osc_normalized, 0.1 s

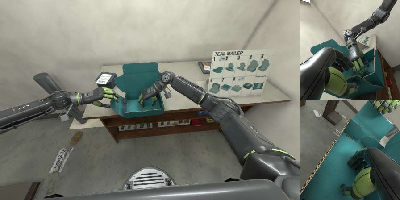R 507 -21 837, 0 1 -100, -4 100 1, 51, tips 15 15 123, 21 80 125, 4 82 125, -13 83 122, -28 85 109. L 455 166 935, 17 -63 -76, -20 73 -65, 36, tips 15 -21 124, 21 -72 126, 4 -73 125, -13 -73 122, -27 -75 109. Base. Head -4 49. Camera 98 -3 1352, 66 -5 -75, -7 -100 0

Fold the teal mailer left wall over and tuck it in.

[0.000, 0.000, 0.000, 0.000, 0.000, 0.000, -0.15, 0.000, 0.000, 0.000, 0.000, 0.000, 0.000, 0.000, 0.000, 0.000, 0.000, 0.000, 0.000, 0.000, 0.000, 0.000, 0.001, -0.036, 0.019, 0.000, 0.000, 0.000, 0.28, 0.000, 0.000, 0.000, 0.000, 0.000, 0.000, 0.000, 0.000, 0.000, 0.000, 0.000, 0.000, 0.000, 0.000, 0.000, 0.000, 0.000, 0.000, 0.000, 0.000]
